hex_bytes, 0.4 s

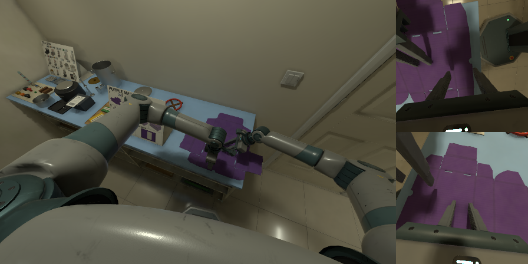R 171 746 419, -53 83 19, 34 0 94, 38. L 79 710 310, 1 100 3, -34 4 -94, 70. Base. Head 12 54. Camera 765, 0 81 59, 100 0 0

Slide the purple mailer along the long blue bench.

800800800800800800B107FA8728A382880B7FE73D800800800800800
